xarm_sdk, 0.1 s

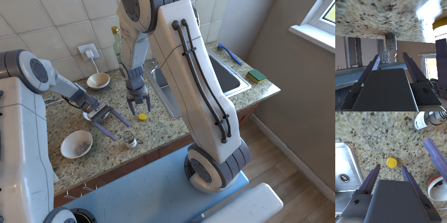R 650 -103 62, 0 0 -100, 17 99 0, 63. L 572 13 82, -78 -45 -44, 50 -86 0, 68. Camera 225 -32 627, 53 -26 -81, -44 -90 0
right.set_servo_cartesian([650.3, -103.2, 62.2, -180.0, -0.1, 170.1])
right.set_gripper_position(664)
left.set_servo_cartesian([572.3, 12.8, 82.2, 180.0, 64.0, 30.2])
left.set_gripper_position(723)

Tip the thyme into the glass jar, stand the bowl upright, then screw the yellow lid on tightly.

right.set_servo_cartesian([649.5, -102.8, 40.0, -180.0, -0.1, 170.1])
right.set_gripper_position(622)
left.set_servo_cartesian([556.3, 2.8, 63.1, 180.0, 64.0, 30.2])
left.set_gripper_position(755)
